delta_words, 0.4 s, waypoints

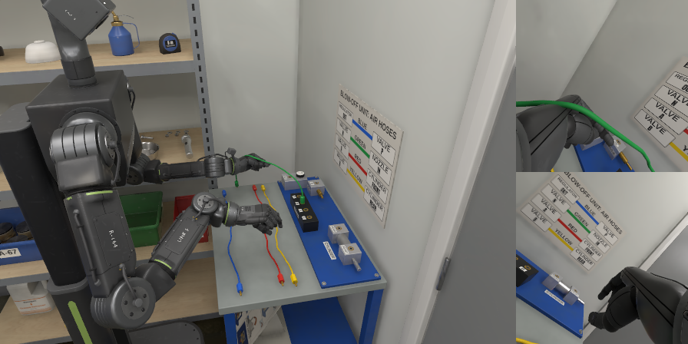R 27 610 747, 59 81 3, 81 -59 5, 13, tips 12 21 105, 13 57 105, 5 37 62, -8 34 55, -18 33 50. L 23 612 1109, 96 24 -18, -18 0 -98, 0, tips 10 -52 97, 18 -21 94, 5 -42 56, -9 -36 47, -19 -36 43. Base. Camera 767, -1 50 87, 100 3 0

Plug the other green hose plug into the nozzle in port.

R right 6 down 12 near 43 tipnear 12 ccw 2 tipleft 15 close 1t500500500i500500500m500500500l500500500 L left 3 down 46 near 30 tipaway 2 tipleft 12t503501501i499493505m500500499r500499498l500500499 B500500500
